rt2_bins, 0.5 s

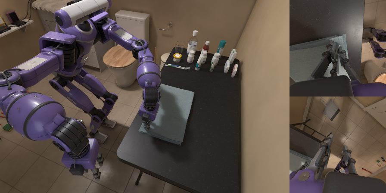R 540 -600 201, 0 0 -100, -94 -34 0, 40. L 620 -230 37, -7 0 -100, -100 -4 7, 8. Camera 811 -735 833, -26 64 -72, 93 38 0

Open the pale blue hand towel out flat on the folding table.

0 128 128 128 128 128 128 176 133 128 126 128 128 128 250
